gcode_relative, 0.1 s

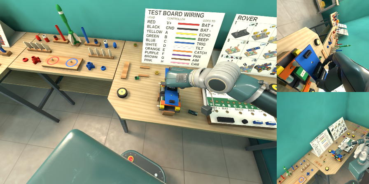R 463 51 902, 49 18 -85, -35 94 -1, 27, tips 15 19 124, 16 77 125, 7 45 63, -10 42 56, -22 42 51. Base. Head 28 58. Camera 113 29 1347, 46 25 -85, 48 -88 0

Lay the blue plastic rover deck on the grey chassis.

G91 G1 X-0.7 Y-2.1 Z-3.8 A0.0 B0.0 C0.0 S12.2
